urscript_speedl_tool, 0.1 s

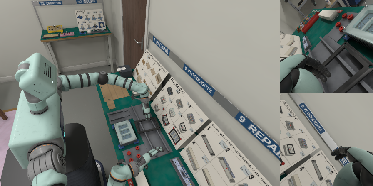R 105 753 347, 71 65 28, 53 -75 40, 81, tips 13 -27 94, 18 105 94, 3 106 95. L 72 858 700, 0 100 0, -37 -1 93, 35, tips 12 -16 104, 18 -63 105, 4 -63 105. Base. Camera 920, 3 67 74, 100 -4 0

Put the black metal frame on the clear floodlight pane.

speedl(in_tool([0.000, 0.000, 0.000, 0.00, 0.00, 0.00]), a=5) # right
rq_move(0) # right
set_thumb([0.000, 0.000, 0.000]) # right
set_index([0.000, 0.000, 0.000]) # right
set_middle([0.000, 0.000, 0.000]) # right
speedl(in_tool([0.003, 0.009, 0.103, -0.01, 0.00, 0.43]), a=5) # left
rq_move(144) # left
set_thumb([0.000, 0.000, 0.000]) # left
set_index([0.000, 0.000, 0.000]) # left
set_middle([0.000, 0.000, 0.000]) # left
set_base([0.000, 0.000, 0.00])
